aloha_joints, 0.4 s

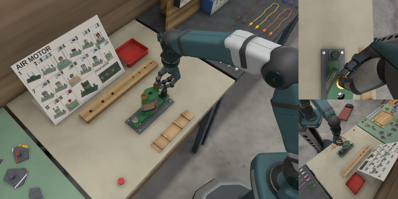R joints 47 29 89 62 130, 453 -402 169, 61 2 -79, -79 -4 -61, 4, tips 15 40 124, 21 58 125, 4 60 125. Torso joints 630. Base. Camera 514 238 964, -2 -58 -82, -100 3 0
[0.825, 0.498, 1.551, 1.084, 2.269, 0.05, 0.015, 0.040, 0.124, 0.021, 0.058, 0.125, 0.004, 0.060, 0.125, 0.630, 0.000, 0.000, 0.000]

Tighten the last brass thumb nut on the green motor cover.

[0.785, 0.488, 1.569, 1.085, 2.801, 0.00, 0.016, 0.042, 0.123, 0.021, 0.056, 0.124, 0.004, 0.058, 0.124, 0.630, 0.000, 0.000, 0.000]
